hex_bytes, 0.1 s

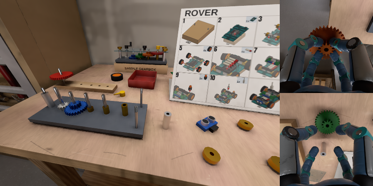R 543 117 71, 0 100 0, -58 0 81, 46, tips 0 -30 123, 30 0 123, 0 30 123, -30 0 124. L -417 44 214, 0 100 0, 74 0 67, 19, tips 0 16 123, 16 0 123, 0 -16 123, -16 0 123. Base. Head -5 31. Camera 198, 0 52 86, 100 0 0

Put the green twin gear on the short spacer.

7F57EA81B800800800A2A800800800800800800800800800800800800800800800800800800F7480080080080080080080080C800800800800800800800800800
